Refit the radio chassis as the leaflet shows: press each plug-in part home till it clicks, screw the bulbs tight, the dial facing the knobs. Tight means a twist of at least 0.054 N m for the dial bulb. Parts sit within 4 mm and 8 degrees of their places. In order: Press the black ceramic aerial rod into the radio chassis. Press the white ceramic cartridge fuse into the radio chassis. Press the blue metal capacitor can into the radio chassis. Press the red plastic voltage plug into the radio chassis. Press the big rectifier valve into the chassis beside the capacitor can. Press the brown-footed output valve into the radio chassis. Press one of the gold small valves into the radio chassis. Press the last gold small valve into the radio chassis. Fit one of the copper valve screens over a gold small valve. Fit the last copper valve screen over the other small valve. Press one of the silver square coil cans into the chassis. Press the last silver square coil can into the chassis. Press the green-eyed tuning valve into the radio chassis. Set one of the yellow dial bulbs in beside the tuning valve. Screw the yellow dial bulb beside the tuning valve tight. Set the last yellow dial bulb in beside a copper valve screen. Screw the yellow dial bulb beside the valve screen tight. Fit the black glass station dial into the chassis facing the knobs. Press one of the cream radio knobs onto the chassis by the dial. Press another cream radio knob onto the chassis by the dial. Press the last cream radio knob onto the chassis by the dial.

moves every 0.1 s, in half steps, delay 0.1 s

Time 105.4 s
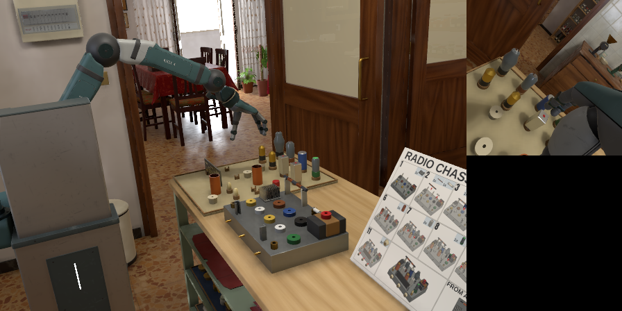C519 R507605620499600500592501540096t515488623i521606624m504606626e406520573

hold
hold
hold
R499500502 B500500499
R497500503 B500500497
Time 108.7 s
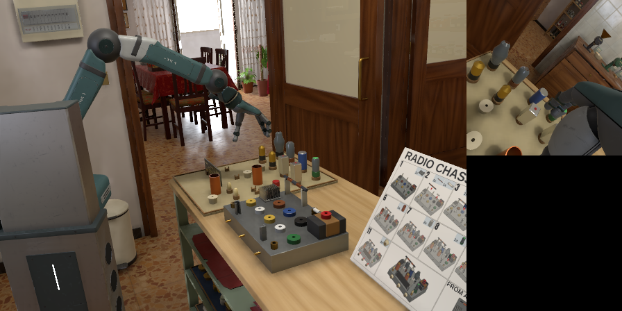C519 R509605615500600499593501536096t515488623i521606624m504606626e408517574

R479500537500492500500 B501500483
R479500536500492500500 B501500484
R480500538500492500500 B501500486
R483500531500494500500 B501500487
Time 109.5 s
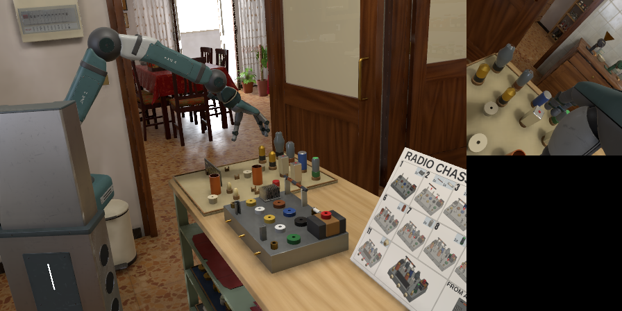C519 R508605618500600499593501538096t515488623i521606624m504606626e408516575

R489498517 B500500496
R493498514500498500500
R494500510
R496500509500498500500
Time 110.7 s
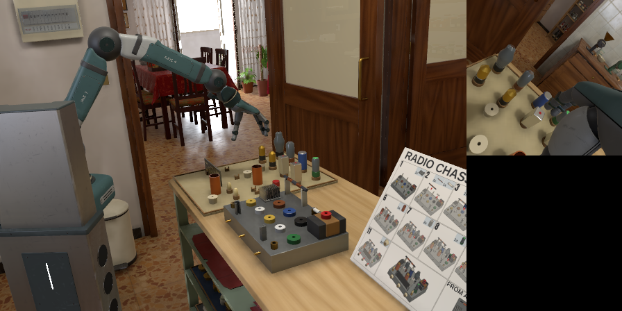C519 R510605615500600499593501535096t515488623i521606624m504606626e408516575

B506500449
B507500440
B508499433
R501500497 B509499427
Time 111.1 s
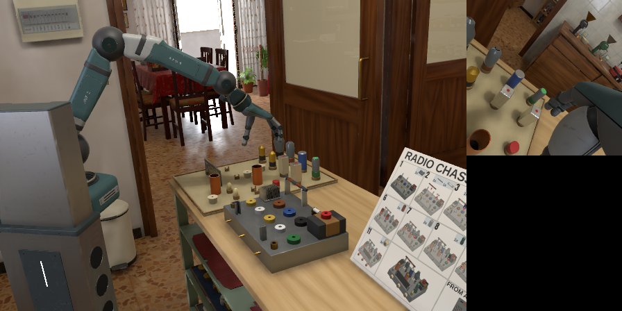C519 R520605592500600499598501519096t515488623i521606624m504606626e414516570

B510499424
B510499423
B510499423
B509499425
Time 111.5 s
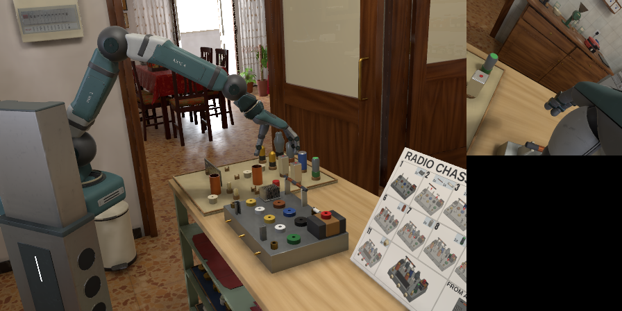C519 R528605560499600499600501495096t515488623i521606624m504606626e419516563

B508499429
B508499436
B507500444
B506500453
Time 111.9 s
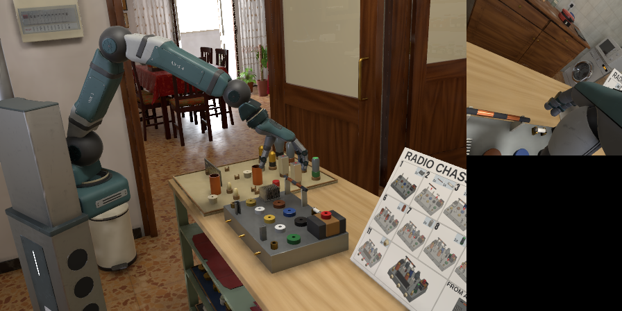C519 R528605531499600499597501476096t515488623i521606624m504606626e422516556

R499498502 B505500463
B503500475
B501500487
R499500502
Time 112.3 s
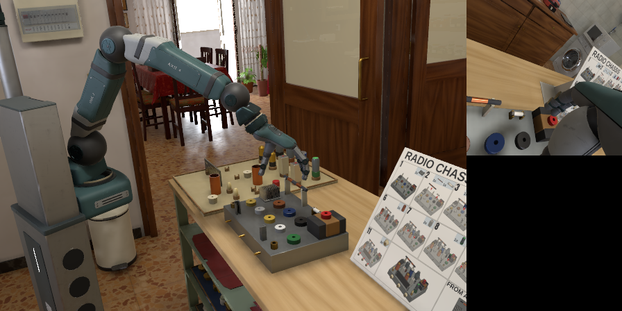C519 R527605520499600499595501468096t515488623i521606624m504606626e423516553

hold
hold
R501500498
hold
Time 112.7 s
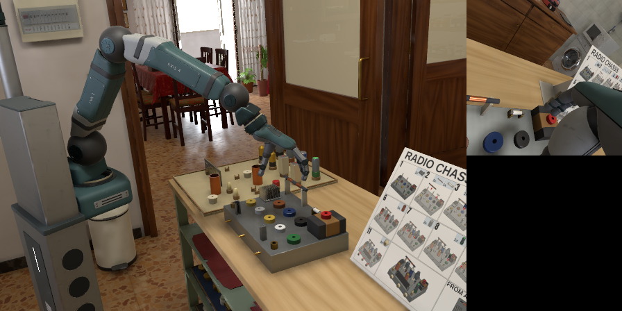C519 R527605520499600499595501468096t515488623i521606624m504606626e423516553

R500500500
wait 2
R500500503t500501501i500499501m500499500
R504500515500498500500t500512501i500484501m500488499
R508500530500494500500t500511501
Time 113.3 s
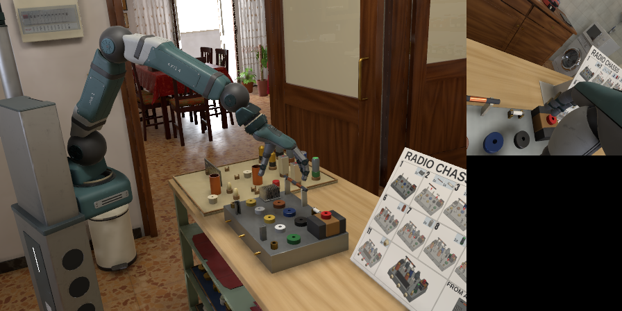C519 R527605521499600499595501469095t515492624i521601626m504603625e423516553

R511500547500490500500t500513500m500488500
R513502561500488500500t500511500i501490500m500487501
R519504577500486500500t500512500i500494500m500487500
R524504591500484500500t500507500i500495500m500490500
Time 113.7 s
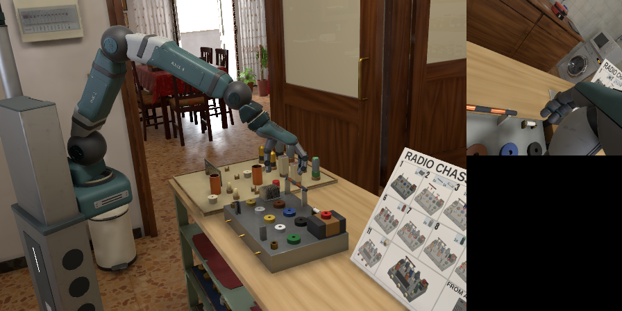C519 R530606534499600499597501477062t515508624i521584625m504585626e424516556

R526504595500482500500t500505500i500496500
R527502597500482500500t500501500i500498500m500499500
R524502598501482498500t500506500i500495500m500499500
R524502598501484498500t500502500i500498500m500499500
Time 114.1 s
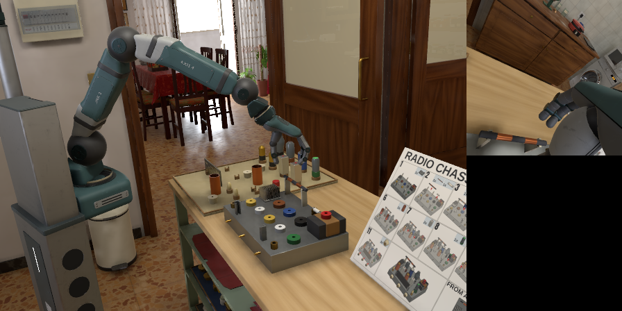C519 R536606553499600499600500491053t515512624i521581625m504581625e427517562

R523502599502484501500t500508500i500495500m500497500
R523500599500482500500t500499500i500501500m500500499
R522500597500482500500m500501500
R522500597501484498500
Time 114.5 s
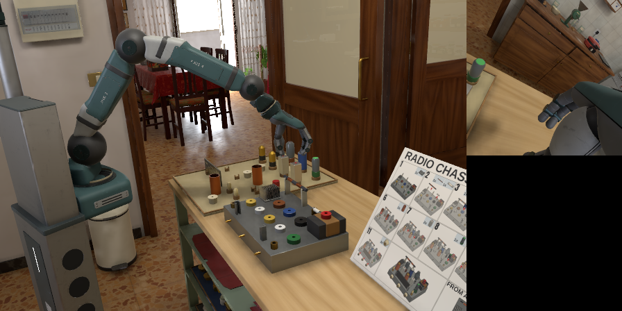C519 R540607574499600499600501504049t515515624i521579625m504580625e431520568

R524502598501484498500
R524502601501484498500
R524502601502486501500
R523502599502486501500
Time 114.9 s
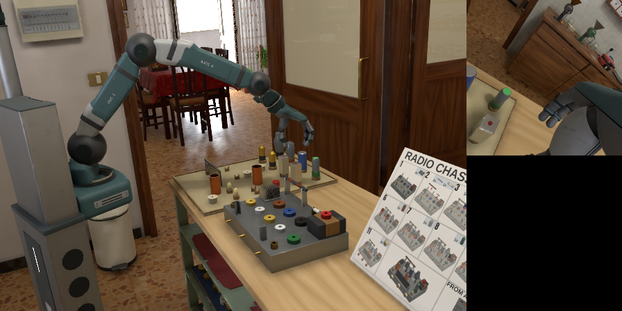C519 R546607594499600499599501515051t515514624i521580625m504581625e436524574

R523504599501486498500
R523504599501486498500
R521504598500486500500
R521508595501486498500
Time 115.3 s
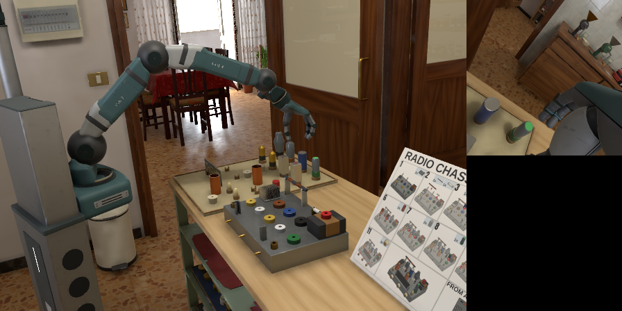C519 R551608615499600499597501526052t515514624i521580625m504581625e442531582

R520524590501488498500
R517542583501490498500
R512554560501492498500
R506558533
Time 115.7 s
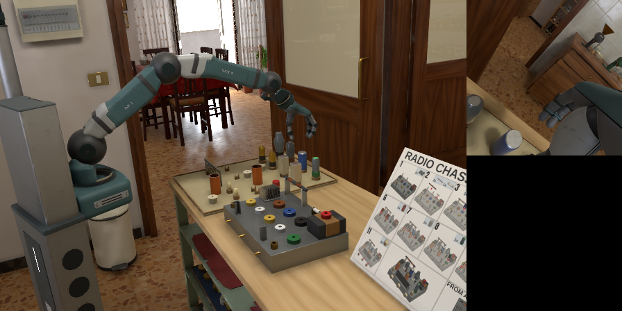C519 R555616632500600500594501534052t515514624i521580625m504581625e448540590

R501550513
R499536504
R499520502500500500500
hold
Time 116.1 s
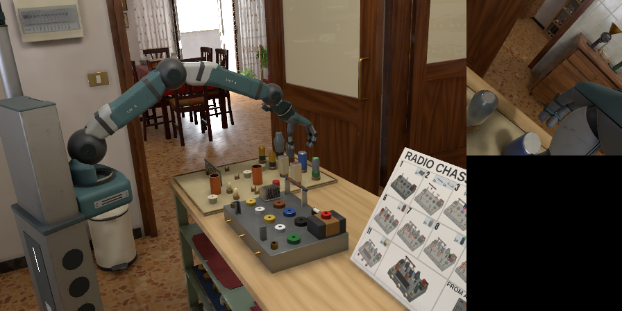C519 R555624633500600500594500534052t515514624i521580625m504581625e450544591

hold
hold
R500508497
R501518496
R500524497
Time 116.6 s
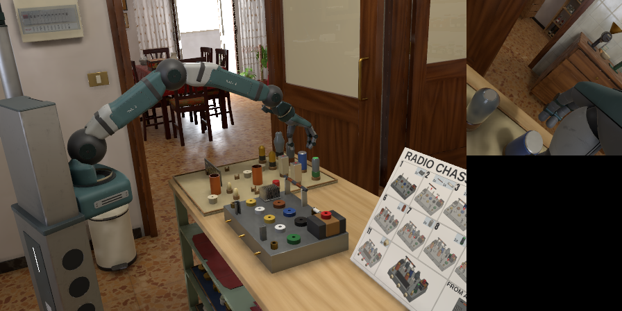C519 R555626633500600500594500534052t515514624i521580625m504581625e451544591

R501524498
R500522500
R500522500
R500522500
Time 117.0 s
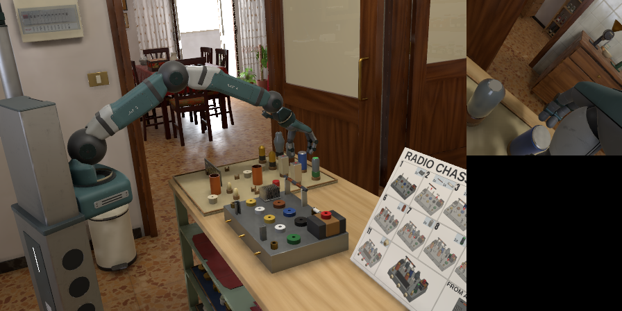C519 R555631633500600500594500534052t515514624i521580625m504581625e452546592

R501522498
hold
R500504500
hold
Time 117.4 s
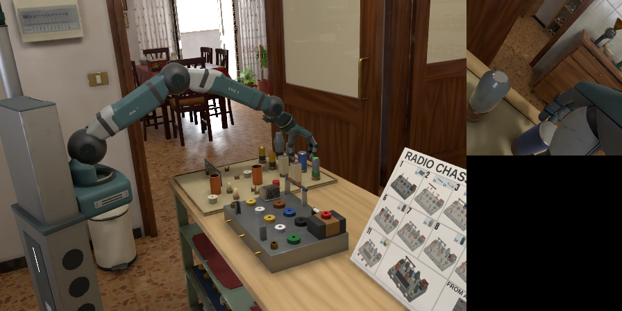C519 R555634633500600500594500534052t515514624i521580625m504581625e452547592

hold
Rt500505500i500495500m500495500
hold
Rt500505500i500495500m500495500
Rt500504500i500495500m500495500
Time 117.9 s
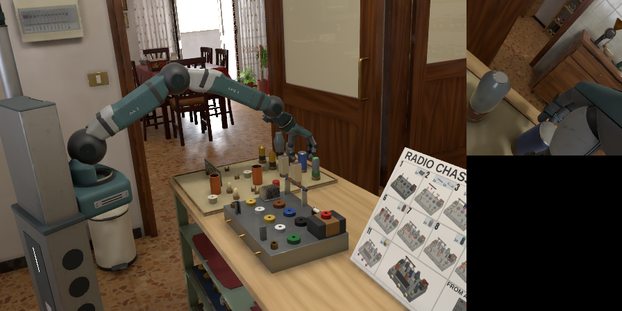C519 R555634633500600500594500534042t515518624i521575625m504576625e452547592

Rt500504500i500495500m500495500
Rt500504500i500495500m500495500
Rt500504500i500495500m500495500
Rt500504500i500495500m500495500
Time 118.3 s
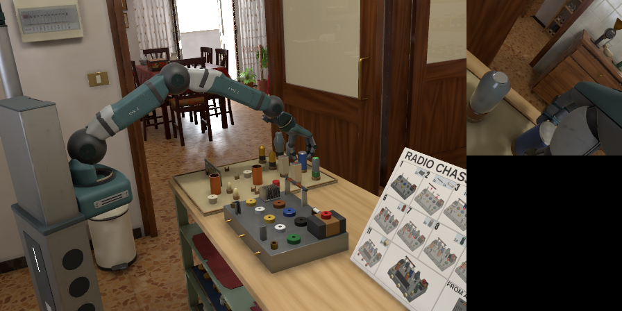C519 R555634633500600500594500534032t515522624i521569625m504570625e452547592

Rt500504500i500495500m500495500
Rt500505500i500495500m500495500
Rt500505499i500497499m500499499
Rt501514496i500492497m500497498
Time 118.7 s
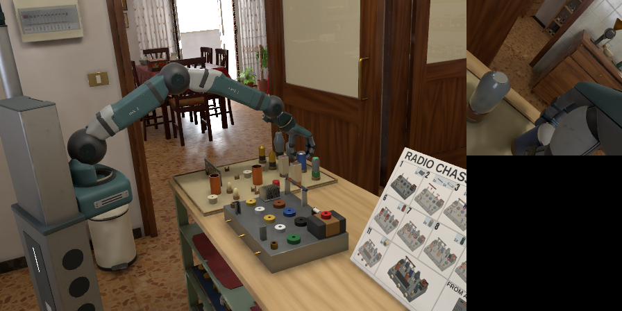C519 R555634633500600500594500534027t515524625i521566626m504566626e452547592

Rt502522493i499487495m500494497
Rt502523492i499486495m500492497
Rt502522493i499485495m500491497
hold
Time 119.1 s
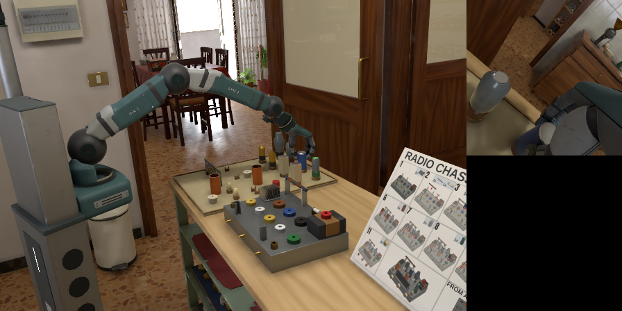C519 R555634633500600500594500534024t516527624i521565625m504566625e452548592

Rm501491497
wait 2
R498492499
R498486499
R500482500
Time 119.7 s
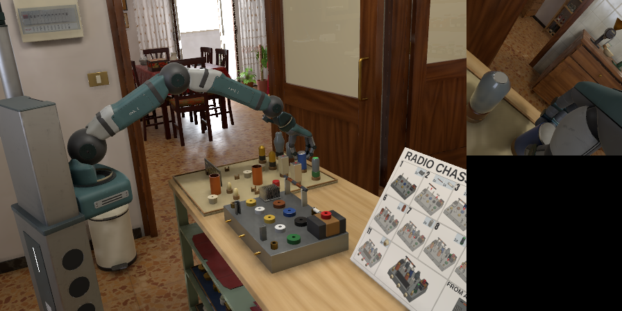C519 R555633633500600500594500534024t516526624i521565625m504566625e452547592

R500482500
R500484500
R498484499
hold
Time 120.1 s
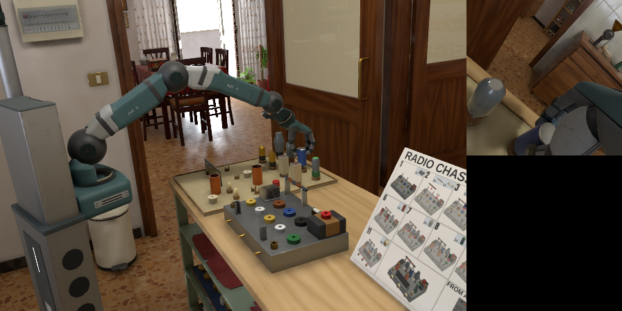C519 R555629633500600500594500534024t516526624i521565625m504566625e451545591

R500496500
hold
hold
R500484500
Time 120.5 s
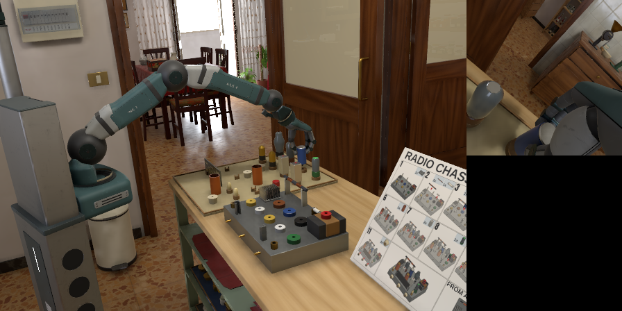C519 R555628633500600500594500534024t516526624i521565625m504566625e451545591

R500466497
R500446497
R501432498
R499418494500502500500
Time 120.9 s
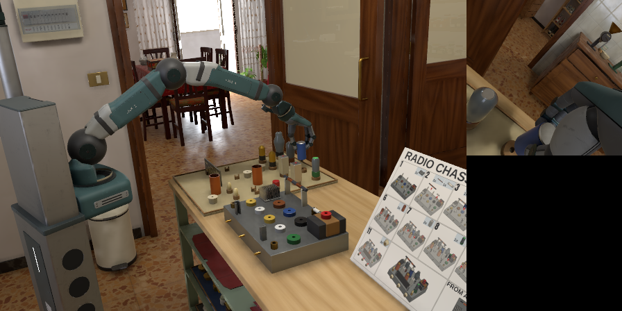C519 R555620632500600500594500534024t516526624i521565625m504566625e449542590

R497414483500504500500
R491426454500506500500
R485450428500510500500
R481476413500514500500t501522493
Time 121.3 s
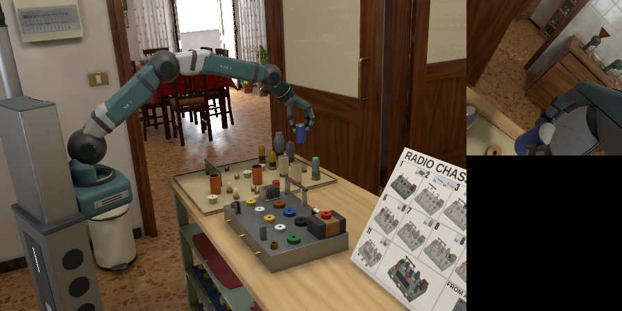C519 R554604626500600500595500531024t516526624i521565625m504566625e444533585

R481494406500514500500
R479500402499514502500
R478498399499516502500
R477498398499516502500
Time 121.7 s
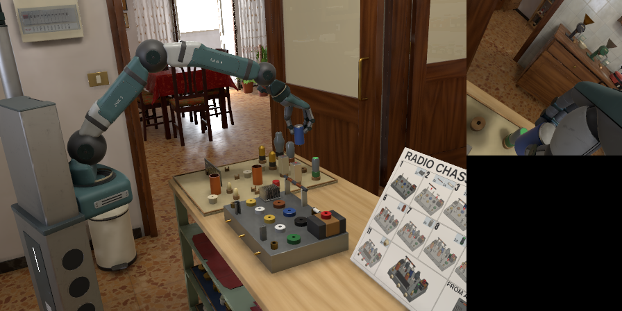C519 R549602606500600500598500520024t515526624i521565625m504566625e437525577

R475500397499516502500
R476500392500516500500
R474498391500518500500
R475498394499518502500
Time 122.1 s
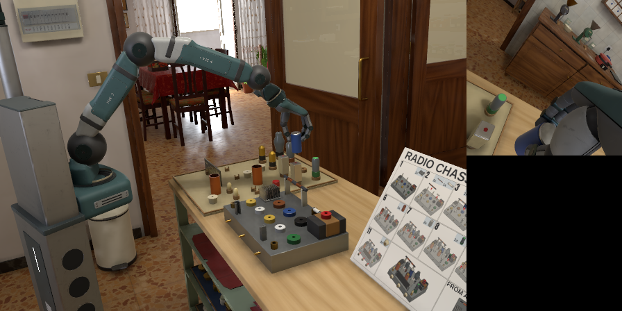C519 R544602584500600501600500508024t515526624i521565625m504566625e431520570

R477498398499518502500
R480500397499518502500
R479500395500518500500
R479498395498518499500
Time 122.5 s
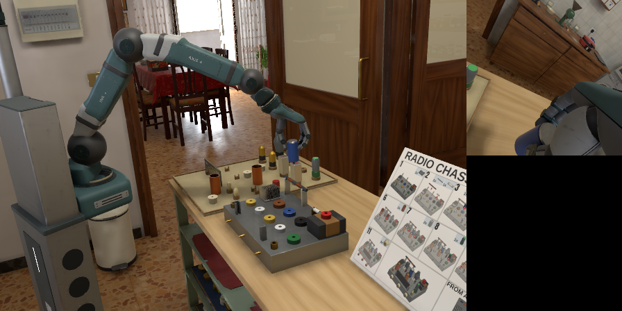C519 R539602562500600501600500494024t515526624i521565625m504566625e427517563

R478498396499518502500
R477502398499518502500
R478506399500518500500
R481522406500518500500
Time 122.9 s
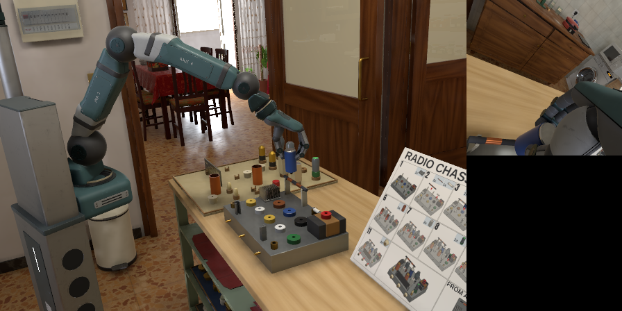C519 R534602541500600500598500480024t515527624i521565625m504566625e425516558

R483544420500514500500
R488560445500510500500
R491562471
R495552489
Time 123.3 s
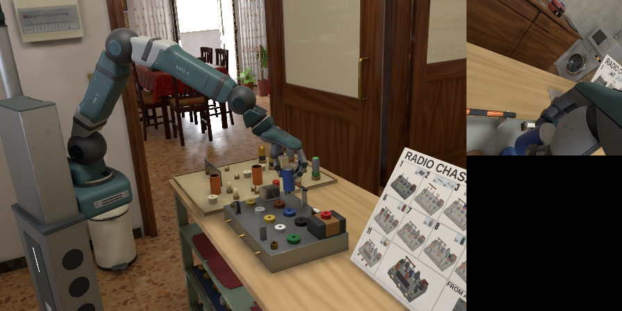C519 R531612527500600501596500471024t515527624i521565625m504566625e428519553

R498538496
R500520497
hold
hold
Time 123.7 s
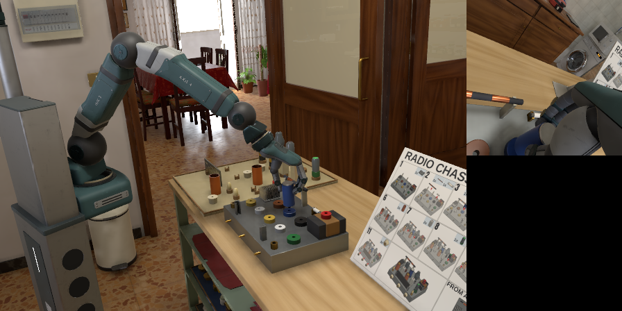C519 R531619526500600500596500471024t515527624i521565625m504566625e430521552

R500498500500500500500
R500500500
R499502502
R499504502
R500504503
R500504503
